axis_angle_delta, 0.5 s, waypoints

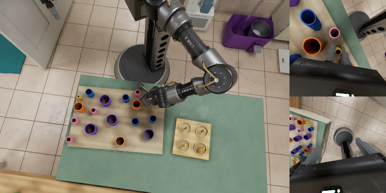R 453 60 427, 0 0 -100, 0 -100 0, 110. L 205 479 61, 12 -37 -92, -95 -32 0, 18. Camera 363 748 1101, -14 -25 -96, -91 41 3

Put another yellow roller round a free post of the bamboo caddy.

right position: 0.0 -0.1 0.0
left position: -0.3 0.5 6.0; rotation: 0.03 -0.02 1.00 3.7; gripper: 0.9
